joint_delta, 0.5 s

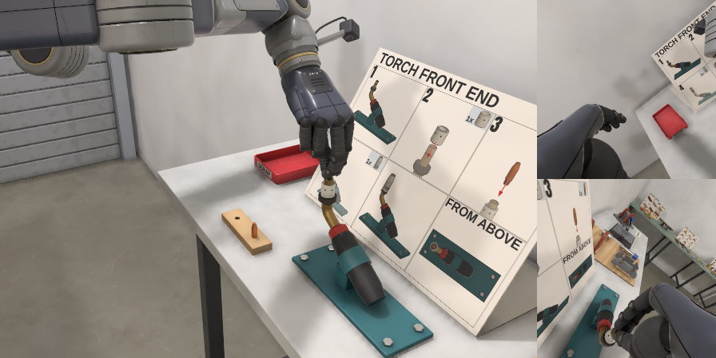R joints 28 95 -104 61 66 -103 122, 590 -328 171, 0 -9 -100, -2 -100 9, 0, tips 16 39 124, 24 52 126, 6 54 126, -10 41 58, -21 40 53. L joints -44 74 22 89 -45 -116 -6, 520 31 360, 0 0 -100, -100 0 0, 96, tips 15 12 123, 21 -106 124, 4 -106 125, -13 -107 122, -28 -104 102. Torso joints 655. Base. Camera 206 -890 524, 40 78 -48, 89 -45 0

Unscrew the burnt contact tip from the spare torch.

R579527487640459611401500t499512496i498496498m499493497r500501498l500502498 L500501500498500500500500 B500500500
